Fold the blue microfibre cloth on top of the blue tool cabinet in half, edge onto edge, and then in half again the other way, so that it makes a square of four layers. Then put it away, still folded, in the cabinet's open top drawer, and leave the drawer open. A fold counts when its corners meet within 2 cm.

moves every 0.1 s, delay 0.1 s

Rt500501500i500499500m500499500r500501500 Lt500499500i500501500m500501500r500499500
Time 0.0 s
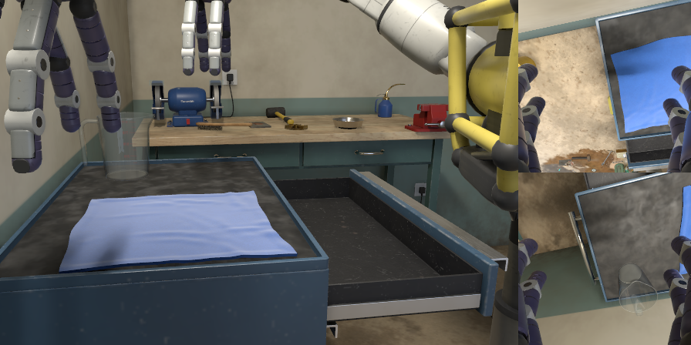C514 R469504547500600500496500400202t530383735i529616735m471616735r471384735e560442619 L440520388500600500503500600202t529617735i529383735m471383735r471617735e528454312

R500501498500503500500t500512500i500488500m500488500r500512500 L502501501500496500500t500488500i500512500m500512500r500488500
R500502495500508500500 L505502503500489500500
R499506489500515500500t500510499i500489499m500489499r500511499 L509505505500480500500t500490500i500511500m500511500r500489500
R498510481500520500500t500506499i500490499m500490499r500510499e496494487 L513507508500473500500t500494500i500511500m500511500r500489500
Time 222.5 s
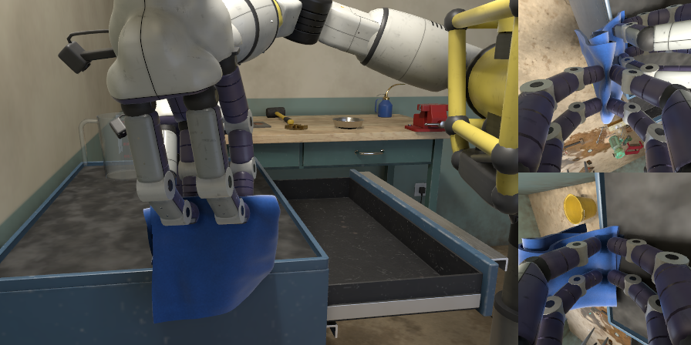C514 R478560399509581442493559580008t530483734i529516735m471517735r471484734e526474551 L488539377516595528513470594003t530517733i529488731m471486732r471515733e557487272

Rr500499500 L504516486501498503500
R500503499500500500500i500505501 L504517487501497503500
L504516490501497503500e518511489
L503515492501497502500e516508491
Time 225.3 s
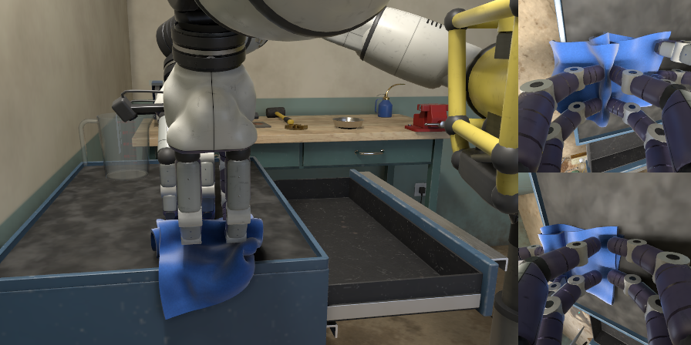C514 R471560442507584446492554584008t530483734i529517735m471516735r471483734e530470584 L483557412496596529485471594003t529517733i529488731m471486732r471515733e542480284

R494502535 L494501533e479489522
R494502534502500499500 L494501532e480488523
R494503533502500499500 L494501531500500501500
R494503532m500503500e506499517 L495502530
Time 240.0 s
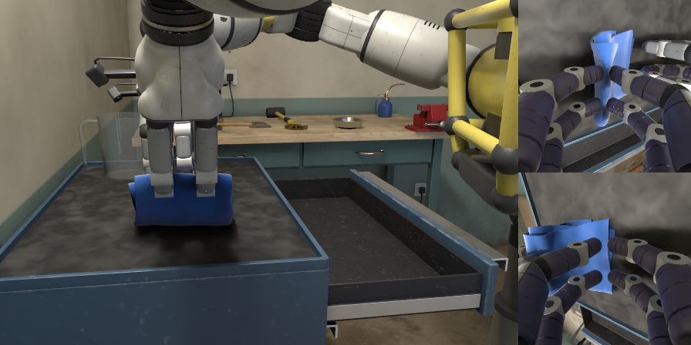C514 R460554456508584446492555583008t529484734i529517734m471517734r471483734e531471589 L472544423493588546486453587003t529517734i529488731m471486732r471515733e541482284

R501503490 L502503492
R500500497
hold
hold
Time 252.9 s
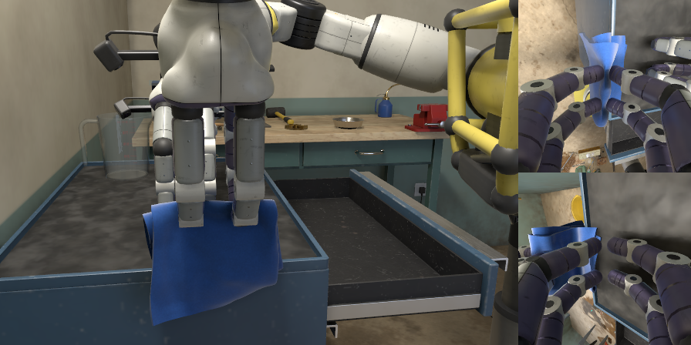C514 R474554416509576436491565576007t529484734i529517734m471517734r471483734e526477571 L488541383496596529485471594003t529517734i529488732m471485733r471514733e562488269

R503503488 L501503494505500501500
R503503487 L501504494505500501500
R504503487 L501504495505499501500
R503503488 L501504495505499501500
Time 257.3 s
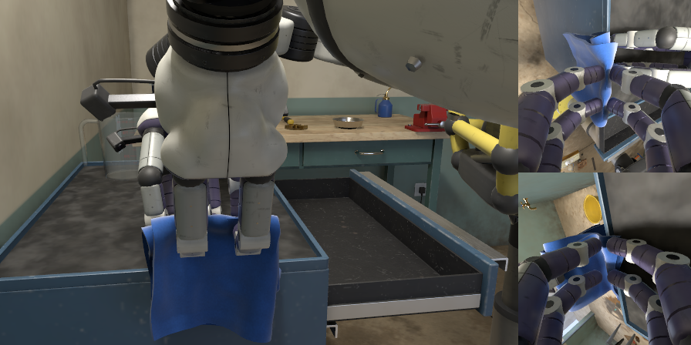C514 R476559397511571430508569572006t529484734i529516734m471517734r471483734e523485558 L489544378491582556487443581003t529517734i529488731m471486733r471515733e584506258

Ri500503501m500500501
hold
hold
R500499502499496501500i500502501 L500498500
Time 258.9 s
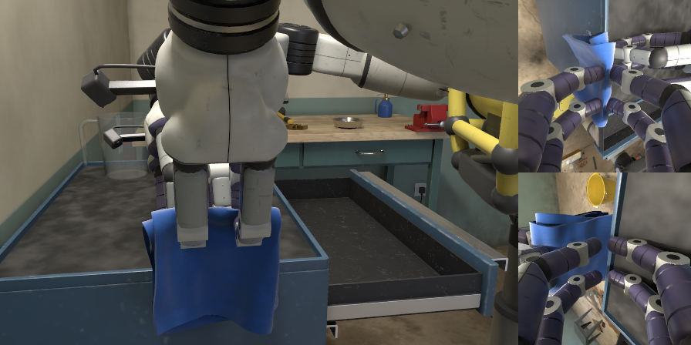C514 R480559400522570432480572567008t529484734i529517735m471517735r471483734e521494559 L489542379492584554487446583003t529517734i529488731m471486733r471515733e581504259

R500502506506506501500 L499498505497499500500
R501500507506507502500 L499498506496499500500
R500499508505506502500 L499498508495500499500
R498500507504504501500 L499499507
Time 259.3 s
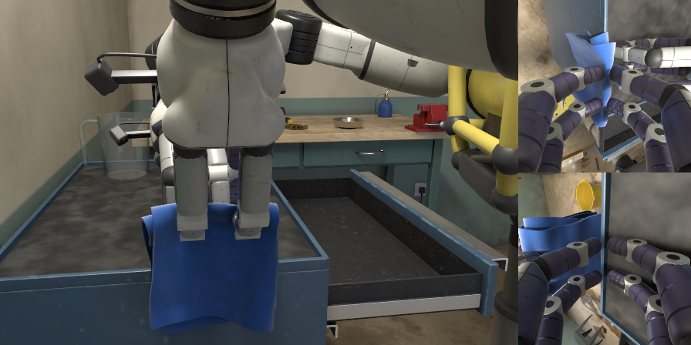C514 R480560402515575436485566574007t529484734i529517735m471517735r471483734e523485560 L488541381492587549486451586003t529517734i529488731m471486733r471515733e576500261

R499500504 L499500504
R500500501
hold
hold
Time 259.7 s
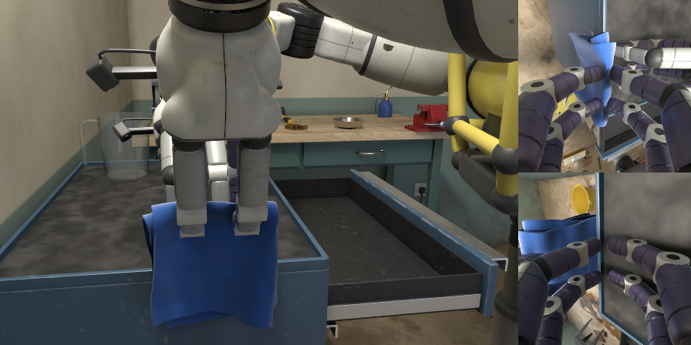C514 R480560403514576437486565575008t529484734i529517735m471517735r471483734e523483560 L488541382493588548486452587003t529517734i529488731m471486733r471515733e575499262

hold
hold
hold
hold
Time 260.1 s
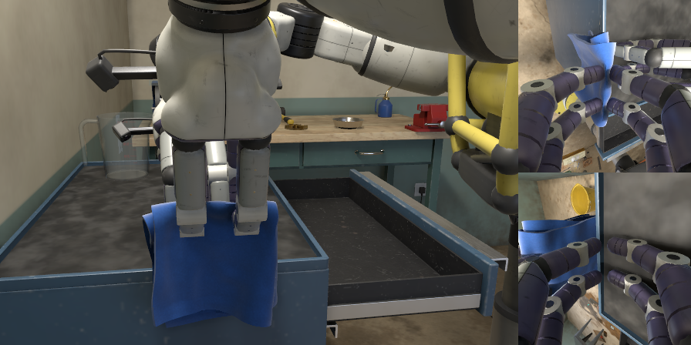C514 R480560404514576437486565575008t529484734i529517735m471517735r471483734e523483560 L488541382493588548486452586003t529517734i529488731m471486733r471515733e575499262

hold
hold
hold
hold
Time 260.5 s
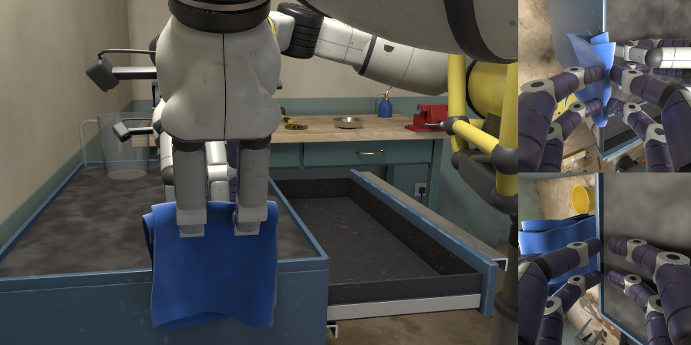C514 R480560404514576437486565575008t529484734i529517735m471517735r471483734e523483560 L488541382493588548486452586003t529517734i529488731m471486733r471515733e575499262

hold
hold
hold
hold
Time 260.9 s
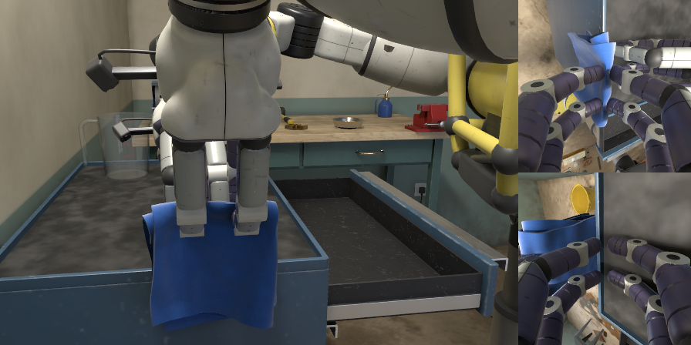C514 R480560404514576437486565575008t529484734i529517735m471517735r471483734e523483560 L488541382493588548486452586003t529517734i529488731m471486733r471515733e575499262

hold
hold
hold
R501495506500501501500 L500488501497500500500
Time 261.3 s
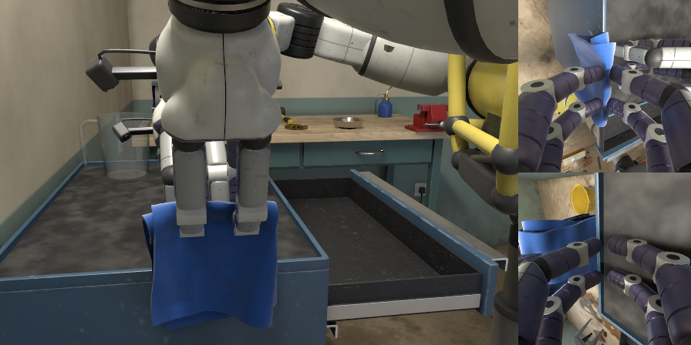C514 R480560404514576437486565575008t529484734i529517735m471517735r471483734e523483560 L488541382493588548486452586003t529517734i529488731m471486733r471515733e575499262

R501490514499502501500 L500475503494500499500e485477509
R502486526498503501500 L499462508491500498500e474466516
R503487535497502500500 L498457513489500498500e467461522
R503489541496500500500e507497547 L496463519489500498500e464459527
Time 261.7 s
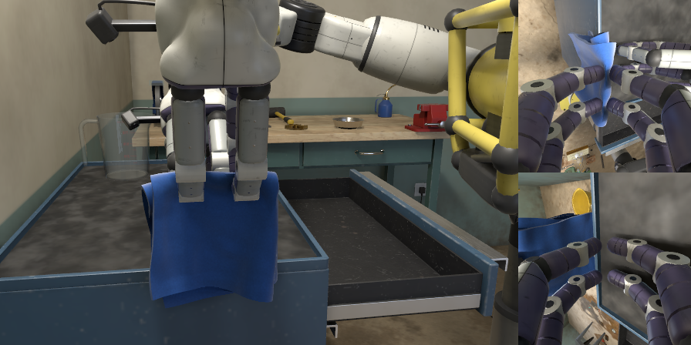C514 R480555413510575435488566574008t529484734i529517735m471517735r471483734e525479572 L488528384494592539485461591003t529517734i529488732m471486733r471515733e566488267

R504492544496499499500 L496471526490500498500e465459530
R506494542497499498500 L495482534492500498500e466464531
R507496537497499498500 L493492540494500499500t500472486e467469531
R506498529498499498500 L492501541e471476529
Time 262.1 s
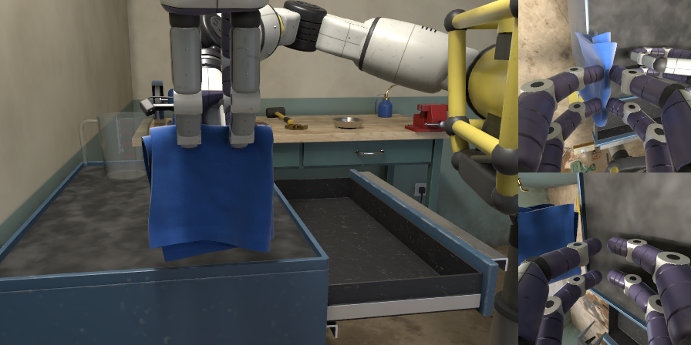C514 R483552430510571431488570570008t529484734i529517735m471517735r471483734e529479592 L485519397496596528484472595003t529517734i529488732m471485733r471515733e551473280

R506499522499499498500 L494505538499500500500
R508501513 L496509525
R507501505 L498512510
R506502497 L501511493500500501500
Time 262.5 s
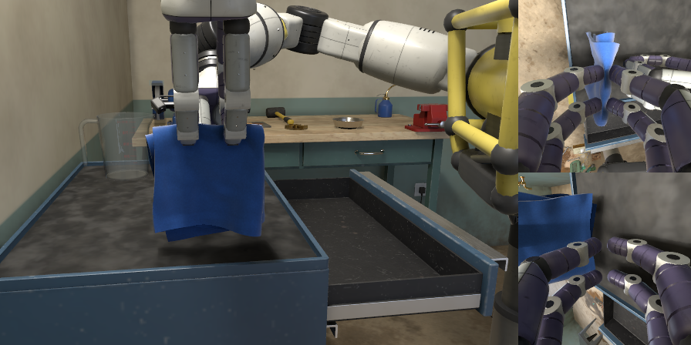C514 R486552437511570430488571569008t529484734i529517735m471517735r471483734e531481599 L484523408497597525484475595003t529517734i529487732m471485733r471514733e544469287

R504501493 L503507482499500500500
R503501491 L504503479498500500500
R502501488 L504503479496500499500
R502502486 L503504482496500499500e506499496
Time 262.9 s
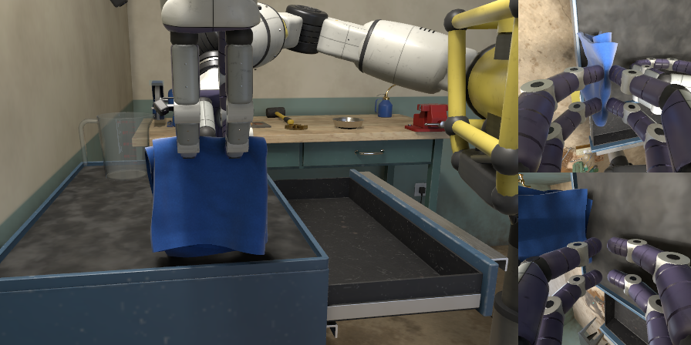C514 R487553433512571430488571570008t529484734i529517735m471517735r471483734e530481596 L485525400497597522485477596003t529516734i529487732m471485733r471514733e547472284

R502503486 L502505484496500499500
R502502488 L502505486496499499500
R503502488 L502506488495499499500
R502502489 L502508490
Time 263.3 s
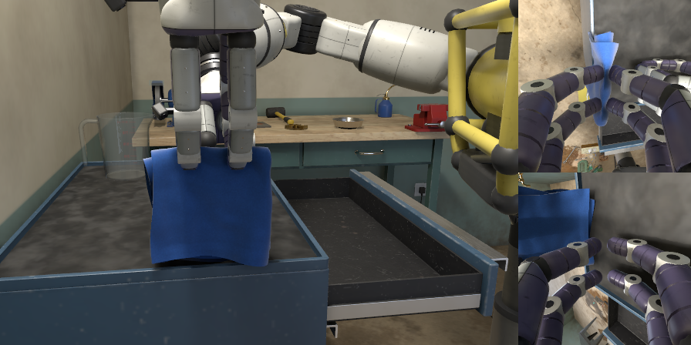C514 R488554427512571430488571570008t529484734i529517735m471517735r471483734e529481592 L486528394498598518484482597004t529516734i529487732m471485733r471514733e549472282

R502502488 L502510491497500500500
R502502487 L501512492498500500500
R503502486 L501513493
R502502486e498497489 L501514494502500500500m500539479
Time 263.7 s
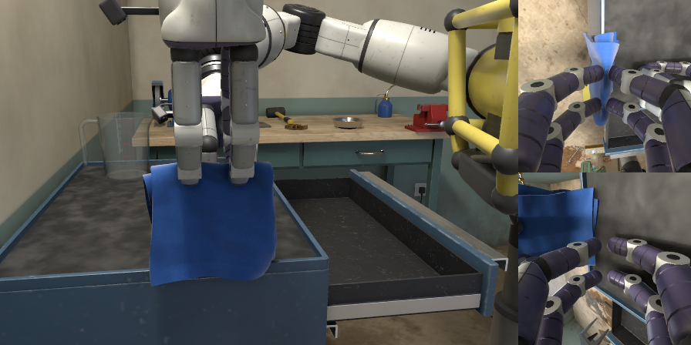C514 R489555422512571430488571570008t529484734i529517735m471517735r471483734e527481587 L487533390498599515484485598004t529516734i529487732m471485733r471514733e550474280

R502501486e498496488 L501513494504500501500
R503501487e498497489 L501512494506500501500
R502502489e498499491 L501509495507500501500
R501502490e499499493 L501506495507500501500
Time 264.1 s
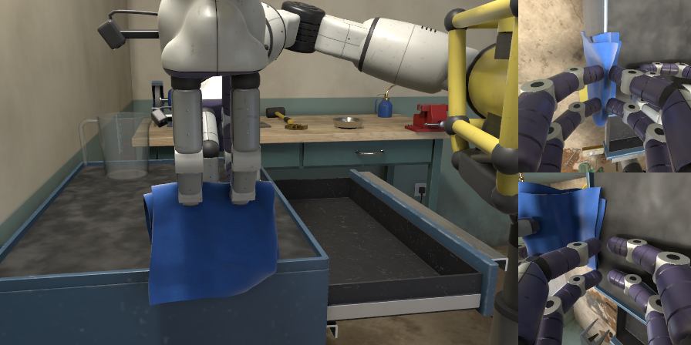C514 R490555417512571430488571570008t529484734i529517735m471517735r471483734e526480582 L487538389497597523484477596003t529516734i529487732m471485733r471514733e555481275

R502501490 L501505494506500501500
R502501491 L501505494506500501500
R501500492499500500500 L500504495506499501500
R501501493 L501503496506499501500
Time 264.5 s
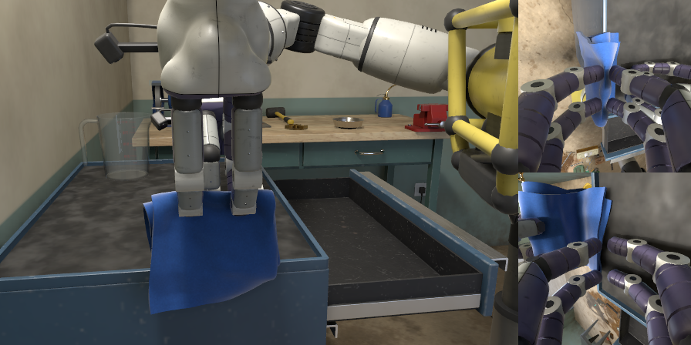C514 R490556413512571430488571570008t529484734i529517735m471517735r471483734e526480579 L487539387495595531485469594003t529517734i529488732m471485733r471514733e561487270

R501501493 L501502497506500501500
R501501494 L501502497506500501500
R501500495499500500500 L501502497506500501500
R501500497 L501501497505500501500
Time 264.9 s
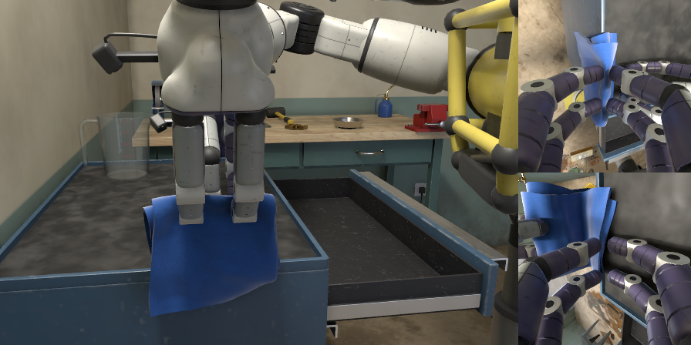C514 R491556410512570430488571569008t529484734i529517735m471517735r471483734e525481577 L487540386494592539485461591003t529517734i529488732m471486733r471514733e566492266

L500500497505500501500
hold
R500500500
hold
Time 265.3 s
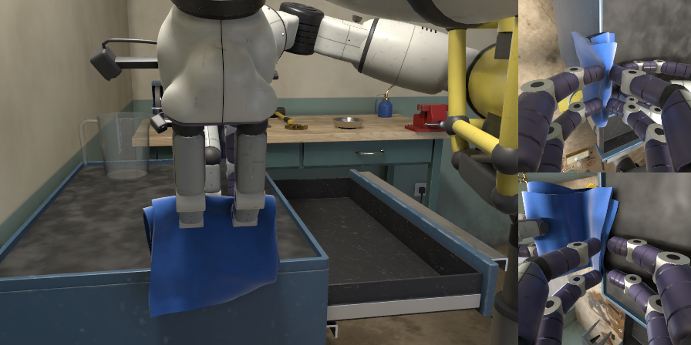C514 R491556410512570429489572569008t529484734i529517735m471517735r471483734e525481577 L487540385493590543486457589003t529517734i529488732m471486733r471515733e569495264

hold
hold
hold
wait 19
R496499496499501500500 L500501500501500500500
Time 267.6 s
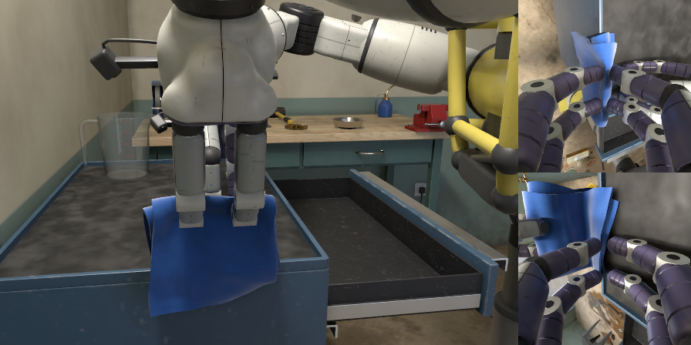C514 R491556410512570429489572569008t529484734i529517735m471517735r471483734e525481577 L487540385493590543486457589003t529517734i529488732m471486733r471515733e569494265

R491498493499501499500 L500501500502500500500
R489497491499502498500 L500500499503500500500
R489497491499502498500 L500500498504499500500
R490498491498502499500 L501500499504499501500
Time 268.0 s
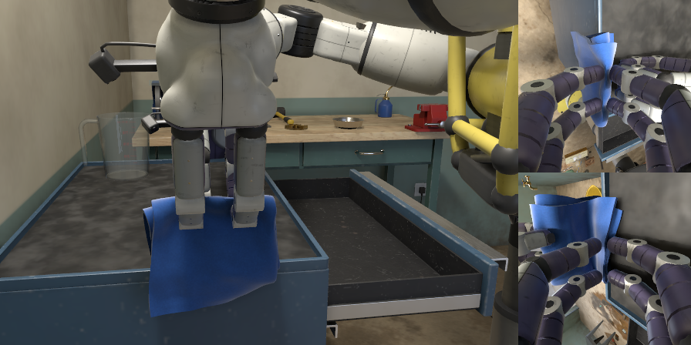C514 R487555406512568428492573568008t529484734i529517735m471517735r471483734e524484574 L487540385493589546486454588003t529517734i529488732m471486733r471515733e571496264

R490499491498502499500 L501500499504500501500
R489500491497502498500 L500501498505500501500
R489500492497502498500 L500501497505500501500
R489502492496502498500e497511495 L500501497505500501500
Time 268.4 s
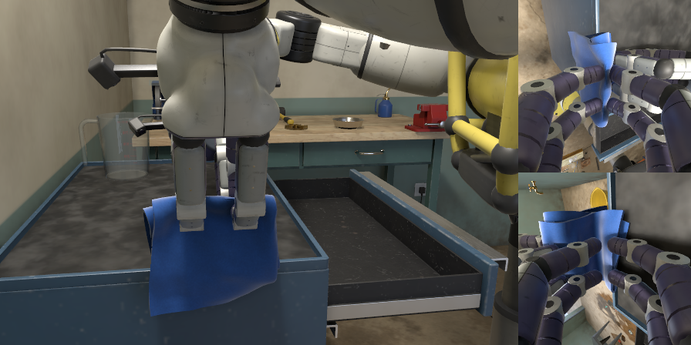C514 R482554403513566426495575566008t529484734i529517735m471517735r471483734e523488571 L488541385492586551487449585003t529517734i529488732m471486733r471515733e575499262

R490502491495501498500 L501501497506500501500m500538480
R492504490494501497500 L501503496508500501500
R496505489495501497500 L501503494509499501500
R499507492498501500500 L501502495
